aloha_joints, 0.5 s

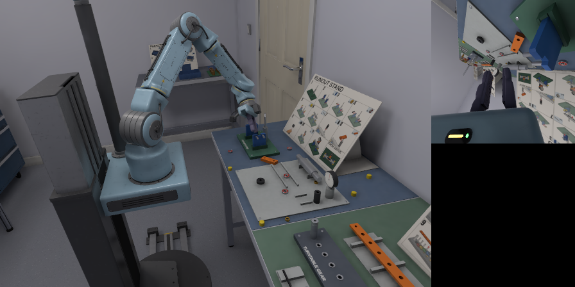R joints -51 44 -30 111 -41 58 65, 483 106 119, 4 -69 -73, 58 61 -54, 19. Torso joints 537. Base. Camera 165 -891 611, 13 88 -46, 98 -19 -8
[-0.895, 0.773, -0.518, 1.945, -0.718, 1.013, 1.139, 0.26, 0.537, 0.000, 0.000, 0.000]

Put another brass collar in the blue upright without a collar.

[-0.579, 0.699, -0.457, 2.106, -0.915, 0.852, 0.490, 0.26, 0.537, 0.000, 0.000, 0.000]
